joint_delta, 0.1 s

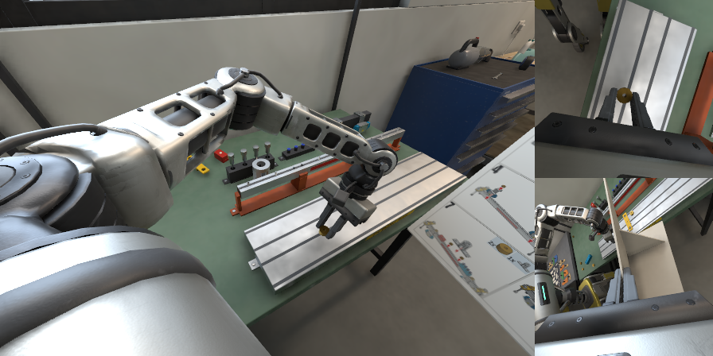R joints 116 47 -105 63 -33 93 -32, 508 -234 384, -8 70 -71, 77 -42 -49, 3. L joints 87 26 -110 83 -76 86 40, 412 147 65, -35 12 -93, 26 97 3, 25. Torso joints 448. Base. Head 43 43. Camera 101 56 507, 54 50 -68, 68 -73 0

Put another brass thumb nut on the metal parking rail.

R500499500498502503500497 L480400513300503536382476 B500500500
